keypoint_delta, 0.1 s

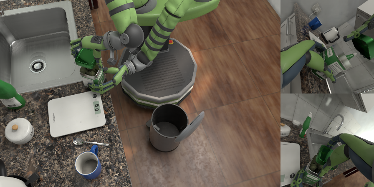R -189 760 566, -30 95 11, -90 -31 30, 86, tips 15 -10 146, 23 91 144, 6 91 144. L -196 880 572, -100 1 2, 2 0 100, 80, tips 15 6 146, 23 -88 144, 6 -89 144. Camera 1837, 1 88 48, 100 -1 0

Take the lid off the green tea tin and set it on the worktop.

R504500505486494505509504479t502529504i498477497m500486497 L532490488501500486501499515t502476504i499521497m500513498
